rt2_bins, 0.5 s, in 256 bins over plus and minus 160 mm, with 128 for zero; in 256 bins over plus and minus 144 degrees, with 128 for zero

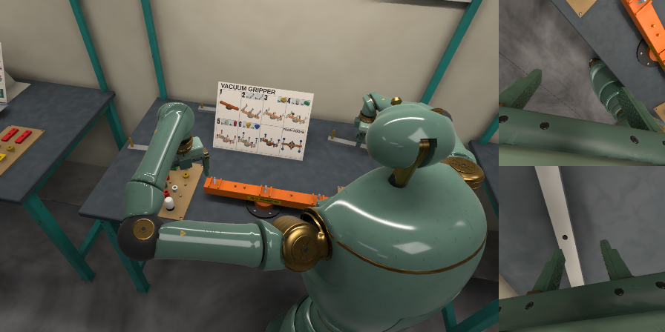R 566 -429 67, 1 0 -100, -78 62 -1, 52. L 388 400 339, 0 0 -100, 0 -100 0, 110. Base. Camera -230 487 1019, 63 -29 -72, -39 -92 3

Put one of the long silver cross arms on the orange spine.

0 131 120 122 128 128 125 134 128 128 128 128 128 128 0 128 128 128
